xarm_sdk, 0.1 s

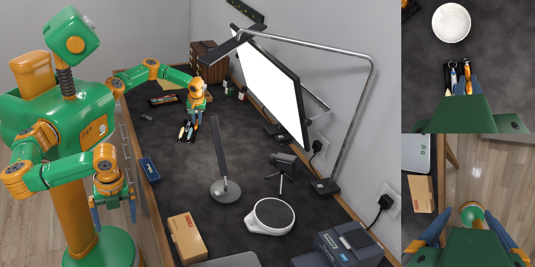R 391 -229 175, 0 -1 -100, -71 -71 1, 80. L 277 485 32, -7 23 -97, 96 29 1, 14. Camera 818 -643 902, -33 73 -60, 90 44 4
right.set_servo_cartesian([390.7, -228.7, 175.4, 179.6, -0.4, -44.9])
right.set_gripper_position(850)
left.set_servo_cartesian([276.9, 485.5, 32.5, 179.7, -14.0, 107.0])
left.set_gripper_position(150)

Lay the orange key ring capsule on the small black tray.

right.set_servo_cartesian([390.7, -228.9, 175.3, 179.6, -0.4, -44.9])
left.set_servo_cartesian([278.5, 482.8, 30.5, 179.8, -14.0, 106.5])
left.set_gripper_position(124)
